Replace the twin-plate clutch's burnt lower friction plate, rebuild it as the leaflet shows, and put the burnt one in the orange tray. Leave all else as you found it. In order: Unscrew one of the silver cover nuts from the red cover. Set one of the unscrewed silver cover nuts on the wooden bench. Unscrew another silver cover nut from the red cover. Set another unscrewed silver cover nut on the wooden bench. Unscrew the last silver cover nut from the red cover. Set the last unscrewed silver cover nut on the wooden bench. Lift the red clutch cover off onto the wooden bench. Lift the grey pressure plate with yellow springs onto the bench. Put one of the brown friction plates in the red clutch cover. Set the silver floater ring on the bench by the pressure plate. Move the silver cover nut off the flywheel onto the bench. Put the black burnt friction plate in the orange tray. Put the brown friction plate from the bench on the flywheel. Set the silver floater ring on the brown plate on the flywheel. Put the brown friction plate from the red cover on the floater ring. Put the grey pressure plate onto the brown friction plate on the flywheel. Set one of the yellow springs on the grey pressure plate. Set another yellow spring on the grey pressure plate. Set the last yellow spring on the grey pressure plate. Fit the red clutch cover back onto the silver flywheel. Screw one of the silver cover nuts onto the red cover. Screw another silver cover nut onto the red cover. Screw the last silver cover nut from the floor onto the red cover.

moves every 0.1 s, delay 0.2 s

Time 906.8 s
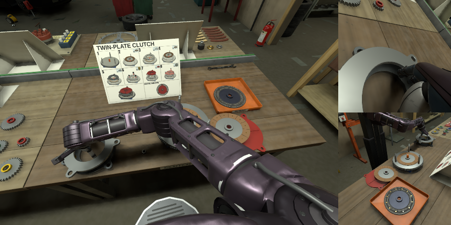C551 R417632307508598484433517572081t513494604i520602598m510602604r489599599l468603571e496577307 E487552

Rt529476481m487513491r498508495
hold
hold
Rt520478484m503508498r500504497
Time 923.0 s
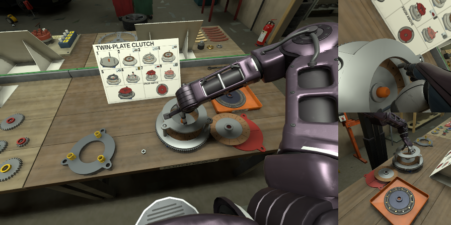C551 R514617336525596486478519596081t522498605i515615588m499617597r485609595l468603571e565534314 E487552

hold
R498496498
hold
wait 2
R499497499
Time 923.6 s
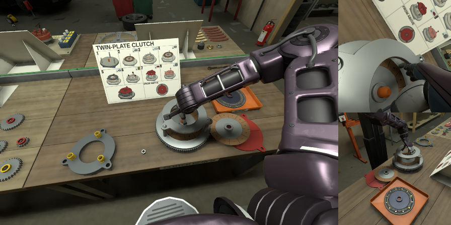C551 R513618336525596486478519596081t522498605i515615588m499617597r485609595l468603571e565534315 E487552

R499499499
R499500499
R499499498
R499499499
R499499499
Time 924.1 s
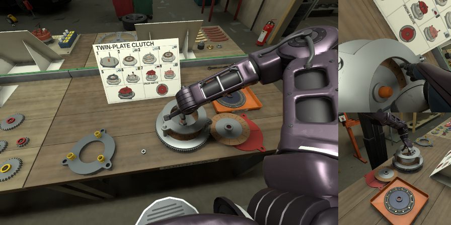C551 R514619336525596486478519596081t522498605i515615588m499617597r485609595l468603571e565535315 E487552

R499499499
R499499498
R499499498e505509499
R500500498
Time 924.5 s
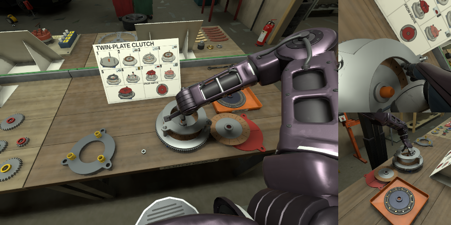C551 R514621336524596486478519596081t522498605i515615588m499617597r485609595l468603571e565536315 E487552

R500499499
R499498499
R499498498
R499498498
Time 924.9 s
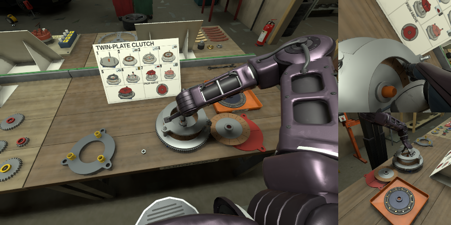C551 R514622336525596486478519596081t523497605i515615588m499617597r485609595l468603571e566539315 E487552

hold
hold
hold
R499496498501500502500
R499497498500501503500
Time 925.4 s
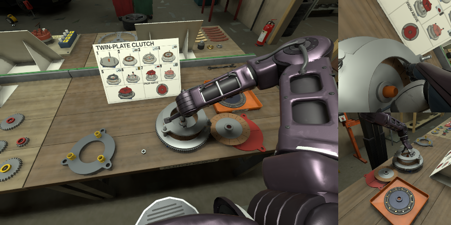C551 R514622336525596486478519596081t523498605i515615588m499617597r485609595l468603571e566539315 E487552

R499499498
R499500499
R498500499501500500500
R498499499
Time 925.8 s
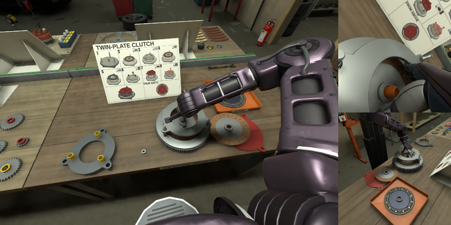C551 R514624336522596485479519596081t522497605i515615588m499618597r485609595l468603571e567540315 E487552

R498499498
R499500498
R499500499
R499500499
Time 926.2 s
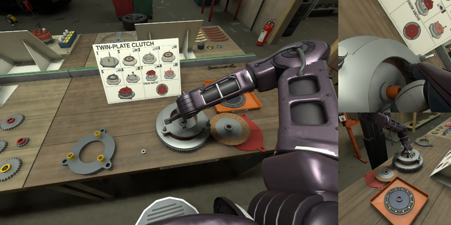C551 R513625336522596486479519596081t522497605i515615588m499618597r485609595l468603571e566541315 E487552

hold
R498497498
R498497498
hold
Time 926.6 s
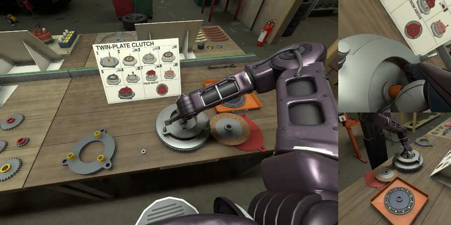C551 R513627336522596486479519596081t522497605i515615588m499618597r485609595l468603571e566542316 E487552

hold
hold
R499494499t491504499i505476515m505472509r501466508l507465516
R499493500t491506499i505463517m506460508r505433492l513436502
R499494500r507430461l513437472
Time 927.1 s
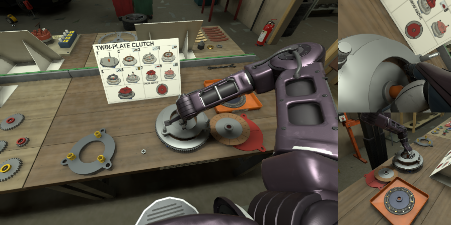C551 R513627336522596486479519596081t522497605i515614588m499617598r485608595l468602573e566543316 E487552

R500500499t497497499i500482503m502485499r505462453
R500502500i500494500
R500501500t499496499m500497500
Rt499501500r500500498
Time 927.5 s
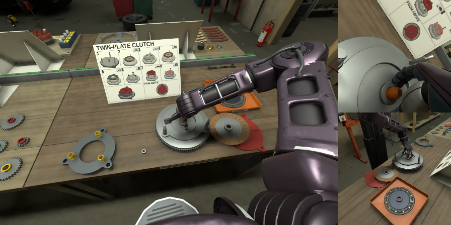C551 R513626337522597487479518596064t513502605i520578605m505578605r491534560l482533553e566542316 E487552

R499498498t500503500m500498500
Rt501516500i499491500m500492499r500500498l500500499
Rt501519500i499487500m500491499r500500497l500500498
Rt500498499i500501500m500502500r500499500l500500501
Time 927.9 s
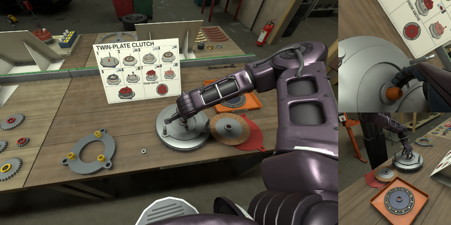C551 R513625337522597486479518596061t513502605i520576605m505575605r492534556l482533550e566542316 E487552

Rr500500501l500500501
Ri500507500
R500501499
Ri500502500
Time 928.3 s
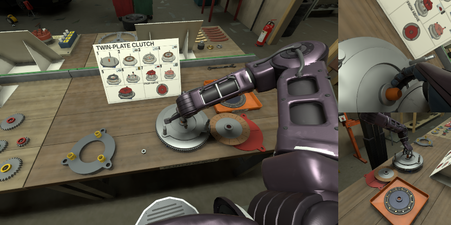C551 R513625337522597487479518596053t513508605i520574605m505572605r492533555l482533550e566542316 E487552

R499498500t500490500i500509500m500510500
R499494499t500486499i500510500m500514500
R499490499
R499487499i500504499
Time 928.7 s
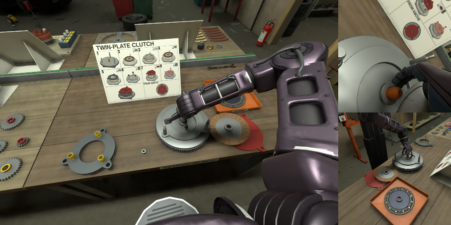C551 R513625337522597486479519596072t513498604i520583605m505581605r492534555l482533550e566541316 E487552

R499485499
R499483499
R500482500e502486497
R501480500500501500500
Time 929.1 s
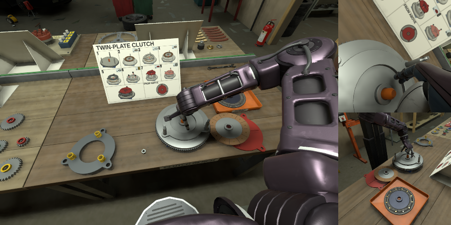C551 R513620337522597486479518596081t513489603i520589604m505590605r492534555l482533550e567538315 E487552

R502479500500502500500
R505479500500503500500
R509480500501504500500
R513482501502506499500
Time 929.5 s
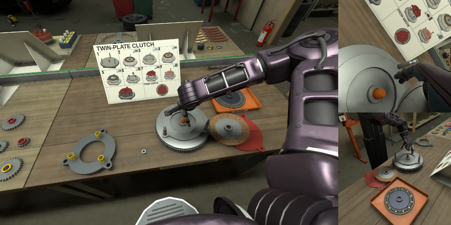C551 R514613338522597486480518596081t513489603i520589604m505590605r492534555l482533550e569535313 E487552

R518486502502507499500
R522491503502509500500
R526496504502510500500
R528499504503511500500e518502487
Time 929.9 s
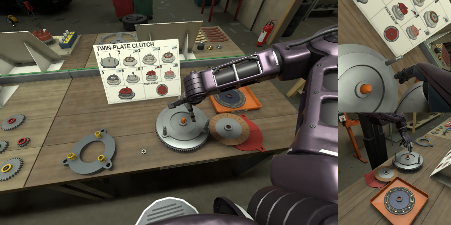C551 R519606338521597487487516598081t513489603i520589604m505590605r492534555l482533550e574531310 E487552

R528500504503512499500
R528500505503513499500
R528500506503514499500
R529500507504515500500
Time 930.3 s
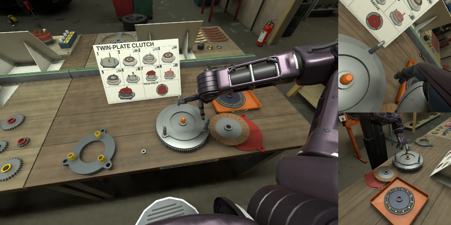C551 R532605340518597487505512599081t513489603i520589604m505590605r492534555l482533550e583533303 E487552

R529500506504515500500
R528500505504515499500
R528502505504515499500e510504490
R527505505504514499500
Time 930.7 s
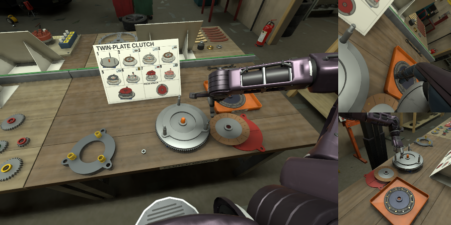C551 R542605343516598488523508597081t513489603i520589604m505590605r492534555l482533550e588535299 E487552

R526508504503513500500
R525510504503513500500
R524512504503511499500
R522515503503510499500
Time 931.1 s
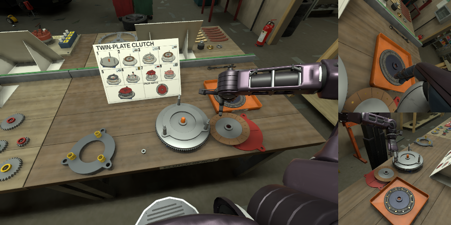C551 R555608345514599490544503590081t513489603i520589604m505590605r492534555l482533550e593538295 E487552

R520516503502509500500
R519517503502507500500
R517517503502506499500e502505499
R515518502501504499500e502506499
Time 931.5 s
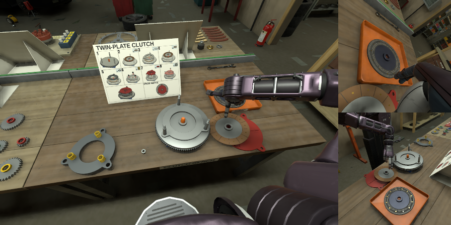C551 R565614347513599491557500582081t513489603i520589604m505590605r492534555l482533550e595542293 E487552

R512519501501503500500e503510498
R510519501e503512497
R508517501e503511498
R507515500e502511498
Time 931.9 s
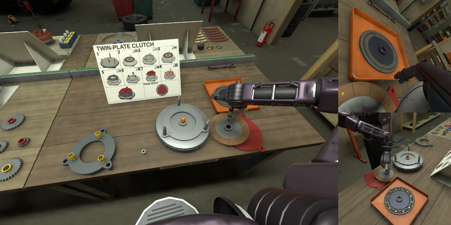C551 R571623348513599492561499579081t513489603i520589604m505590605r492534555l482533550e595546293 E487552

R505514499e501509499
R503513499
R502510499
R502509500
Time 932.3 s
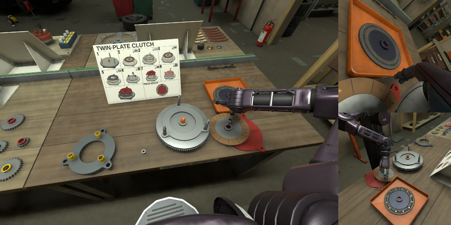C551 R574628348513599492561499579081t513489603i520589604m505590605r492534555l482533550e595549293 E487552

R501507500
hold
hold
hold
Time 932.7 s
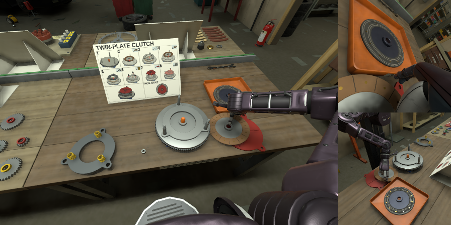C551 R575632348513599492561499579081t513489603i520589604m505590605r492534555l482533550e595550293 E487552

hold
hold
R499499500
hold
hold
R499500500
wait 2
R500502499
R500504498500500499500
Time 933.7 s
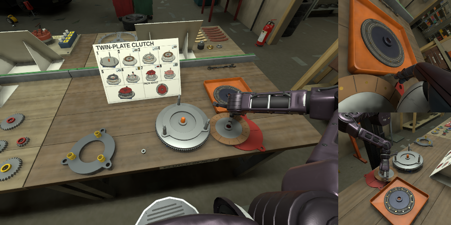C551 R575632349513599492561498579081t513489603i520589604m505590605r492534555l482533550e594550294 E487552

R501506498
R501506498
R500506498e501507498
R499505499e502508497
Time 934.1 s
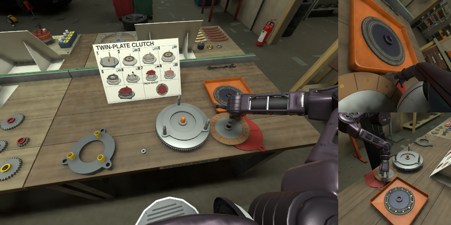C551 R575634348513599492561498579081t513489603i520589604m505590605r492534555l482533550e594551294 E487552

R500505499
R500504499
R500503499
R500502499
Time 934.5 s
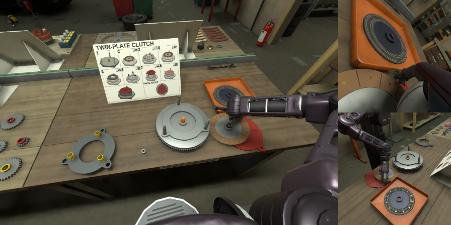C551 R576636348513599492561498579081t513489603i520589604m505590605r492534555l482533550e594553294 E487552

hold
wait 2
Rt500510501i500495501m500495500
hold
Rt500504501i500494501m500495500
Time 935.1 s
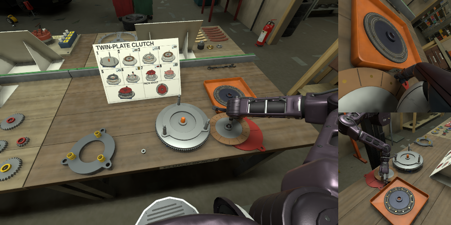C551 R576637348513599492561498579081t513489603i520589604m505590605r492534555l482533550e594553294 E487552

Rt499504501i500499500m500499500
Rt500513502i500495502m500495501r500500499l500500499
R499499499t500523502i500491502m500491501r500500497l500500498
Rt501529500i499487502m500487500l501500498
Rt500527500l501500498
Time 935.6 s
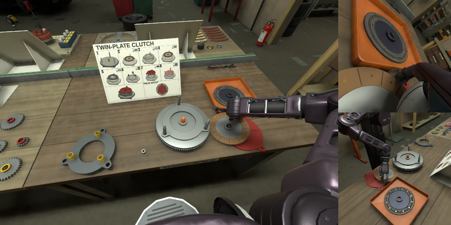C551 R576637348513599492561498579078t513495604i520585606m505585605r492534555l482533550e594553294 E487552

Ri499487502r500500498l501500498
Rr500500498
Rr500500498l500500498
hold
Rr500500498l500500498
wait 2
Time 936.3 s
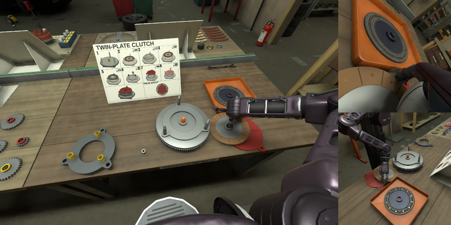C551 R576637348513599492561498579075t513497604i520584605m505585605r492534550l482533545e594553294 E487552

Rr500501498l500501499
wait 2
R500498500
R501497500
R501496500t501526500r499501499l500501499
R502494499
R503493499
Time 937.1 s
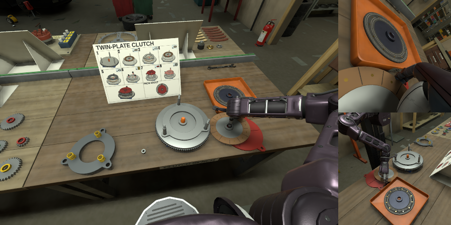C551 R576637348513599492561498579075t513497604i520585605m505585605r492535548l482534544e594553293 E487552

R503492499
R502492499
R502490499
R501490500t499525500i499485502r500501500
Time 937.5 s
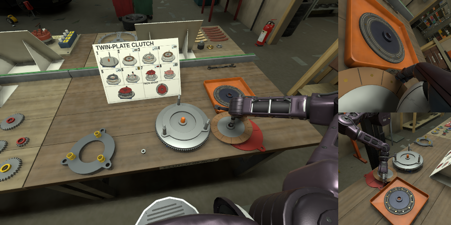C551 R578635347514599493561498579075t514498604i520585605m505585605r491535547l482535543e596553292 E487552

R501490500
R500492499
R500494499
hold
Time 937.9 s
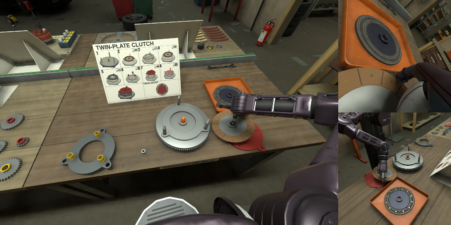C551 R579632348514599493561497579075t514497604i520585605m505585605r491536547l482535543e597552290 E487552

hold
hold
R499495498
R499492498500501502500t498525500
R499489499
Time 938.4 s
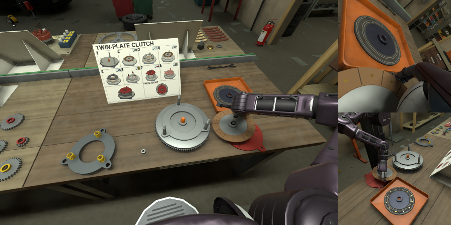C551 R579631347514599493561497579075t514497604i520585605m505585605r491536547l482535543e597552289 E487552

R499488499500501503500
R499487500500501505500
R499486500501501506500
R499485499501501507500
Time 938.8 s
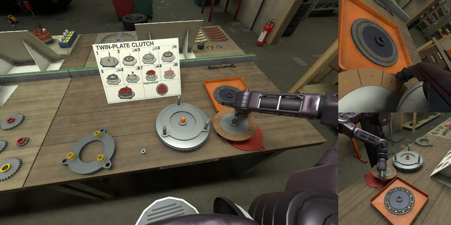C551 R579627348509599493562499578075t513498604i520585605m505585605r491536547l482535543e599551287 E487552

R499485498501501508500
R499485499502501509500
R498486499502501509500
R497485500501501508500
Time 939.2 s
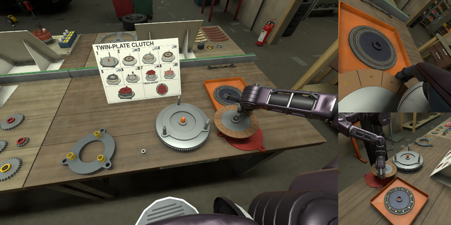C551 R578622348499600496563504577075t512498604i520585605m505585605r491536547l482535543e602550281 E487552

R496485500500501506500
R496487499500501504500
R495488499500501503500t502524500
R495490499
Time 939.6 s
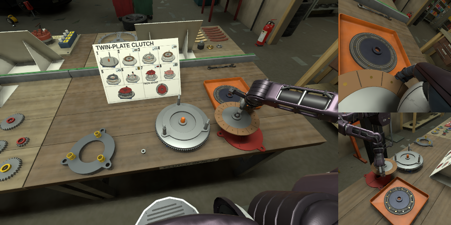C551 R577617348490600498564508576075t511498604i520585605m505585605r491536547l482535543e604550278 E487552

R496492499
R498494499
hold
hold
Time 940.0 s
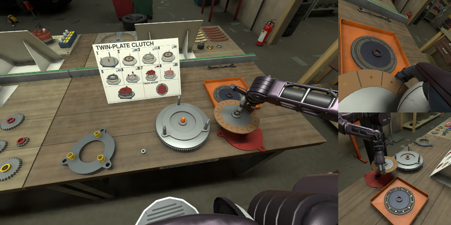C551 R576614348489599498564508576075t512498604i520585605m505584605r491536547l482535543e604549277 E487552

hold
R497496499
R496493499500501501500
R495490499t503524500
R495489499500501501500
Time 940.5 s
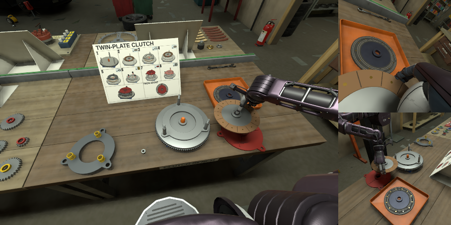C551 R575614348489599498564508576075t512498604i520585605m505584605r491536547l482535543e604549277 E487552

R493488499
R492488500500500502500
R490488500501500503500
R488489499501500503500
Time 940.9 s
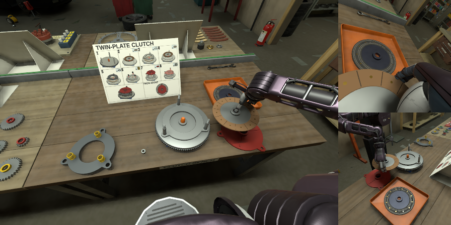C551 R573609348488599499565509575075t514498604i520585605m505584605r491536547l482535543e604549278 E487552

R486490499501500503500
R484491500
R482492500500500502500
R481494499500501501500
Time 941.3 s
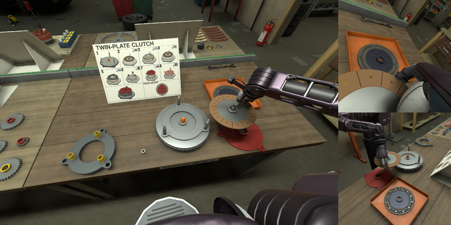C551 R568606348484599502565509576074t514498604i520585605m505584605r491536547l482535543e603548279 E487552

R481497499
R479498499
R478499500e492494514
R478498500t500524500e490493515
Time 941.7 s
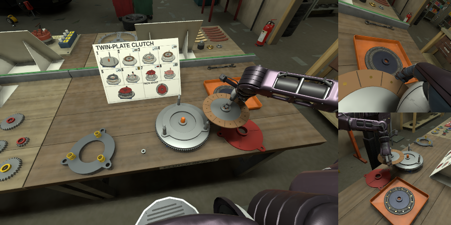C551 R561605349484599502565509575074t514498604i520585605m505584605r491536547l482535543e601547283 E487552

R478497499
R478497499
R477497499e488493515
R477498499500501501500e486490516
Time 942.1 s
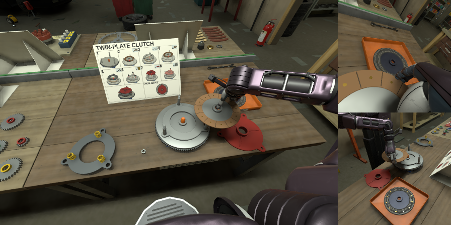C551 R551605349484599502565509575074t512498604i520585605m505584605r491536547l482535543e596545291 E487552

R478497499e486488515
R479497499e485488515
R479498498e483487515
R478499498t503523500i499485502e482487515
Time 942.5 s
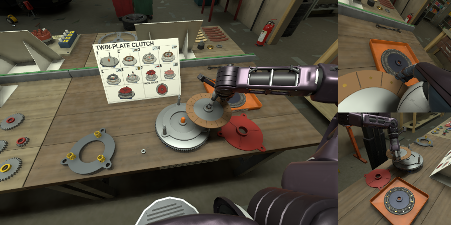C551 R542605349484599503566509574074t512498604i520585605m505584605r491536547l482535543e590541298 E487552

R479498499e482490514
R480498499499500501500e483490512
R481499499e482489512
R482499498e483492511
